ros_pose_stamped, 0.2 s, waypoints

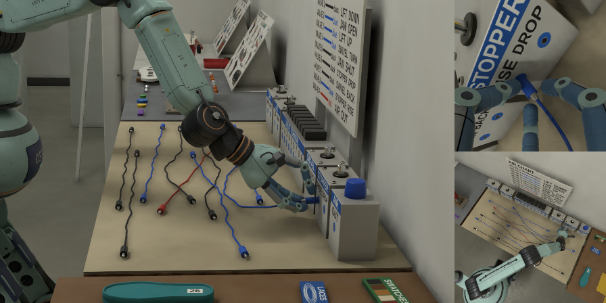R 655 -331 835, 80 2 -60, -60 -1 -80, 27, tips 0 -21 147, 18 12 147, -18 11 147. Base. Camera 401 -1763 1344, 7 96 -28, 100 -6 2
pose: {position: {x: 0.6547, y: -0.3313, z: 0.8354}, orientation: {x: -0.640, y: 0.626, z: -0.309, w: 0.321}}
gripper: {position: 0.0266}
thumb: {thumb_x: 0.0000, thumb_y: -0.0206, thumb_z: 0.1466}
index: {index_x: 0.0184, index_y: 0.0116, index_z: 0.1470}
middle: {middle_x: -0.0184, middle_y: 0.0112, middle_z: 0.1471}
base: {forward: 0.0000, left: 0.0000, turn_left: 0.000}

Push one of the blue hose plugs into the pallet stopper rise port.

pose: {position: {x: 0.6532, y: -0.3322, z: 0.8347}, orientation: {x: -0.622, y: 0.610, z: -0.342, w: 0.351}}
gripper: {position: 0.0128}
thumb: {thumb_x: 0.0000, thumb_y: -0.0160, thumb_z: 0.1456}
index: {index_x: 0.0123, index_y: 0.0075, index_z: 0.1455}
middle: {middle_x: -0.0127, middle_y: 0.0075, middle_z: 0.1456}
base: {forward: 0.0002, left: 0.0000, turn_left: 0.000}
